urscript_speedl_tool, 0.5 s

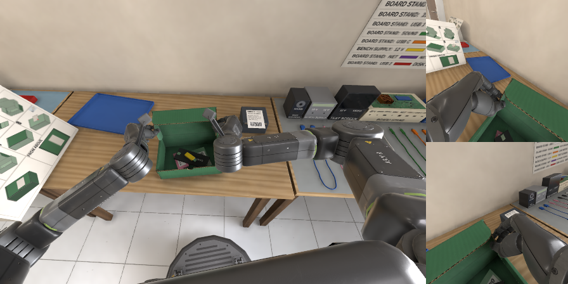R 17 450 424, -47 64 61, 74 -8 66, 3, tips 17 37 124, 21 59 127, 4 51 126, -13 46 121, -27 49 110. L -209 451 400, 33 64 70, 87 9 -49, 2, tips 19 -33 125, 21 -53 126, 4 -48 124, -12 -46 121, -28 -49 109. Base. Head -9 51. Camera 1414, 0 79 61, 100 0 0

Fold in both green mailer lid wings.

speedl(in_tool([-0.007, -0.010, -0.003, -0.03, 0.05, -0.01]), a=5) # right
rq_move(255) # right
set_thumb([-0.002, -0.004, 0.001]) # right
set_index([0.000, 0.000, 0.000]) # right
set_middle([-0.001, 0.005, 0.001]) # right
set_ring([0.000, 0.000, 0.000]) # right
set_little([0.000, 0.000, 0.000]) # right
speedl(in_tool([-0.005, 0.011, -0.002, 0.04, 0.05, 0.02]), a=5) # left
rq_move(255) # left
set_thumb([0.004, 0.003, 0.002]) # left
set_index([0.001, -0.001, 0.002]) # left
set_middle([0.000, -0.002, 0.000]) # left
set_ring([0.000, 0.000, 0.000]) # left
set_little([0.000, 0.000, 0.000]) # left
set_base([0.000, 0.000, 0.000])
set_head([0.00, 0.00])
